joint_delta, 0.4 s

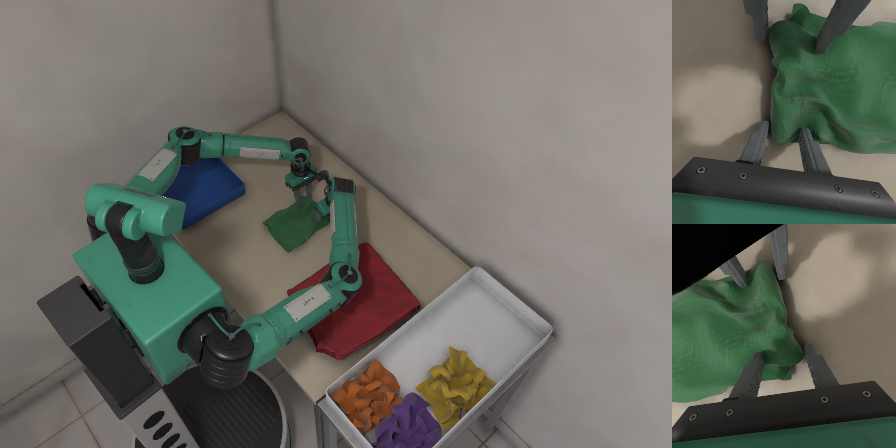R joints 69 0 -75 50 -100 72 -40, 708 110 25, -2 37 -93, 100 -8 -5, 53. L joints 80 32 -96 67 -85 76 121, 706 221 24, -8 -12 -99, -100 7 7, 40. Torso joints 645. Base. Camera -114 -799 1543, 43 44 -79, 72 -69 0

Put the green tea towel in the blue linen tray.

R498497499493500497497500 L497497500495499497498500 B500500500
